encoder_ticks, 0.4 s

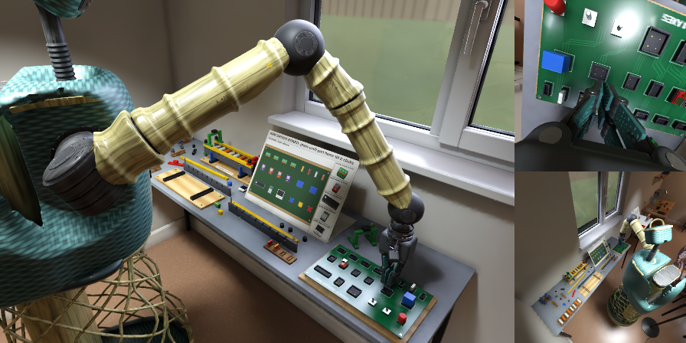R joints 119 -1 -19 91 30 -34 122, 786 -389 782, -1 -1 -100, -39 92 -1, 5. Torso joints 623. Base. Camera 166 -936 1515, 32 82 -47, 93 -37 -1
3406,2040,1829,3086,2394,1664,3436,5,623,0,0,2048

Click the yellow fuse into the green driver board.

3408,2040,1827,3085,2393,1659,3436,16,624,0,0,2048
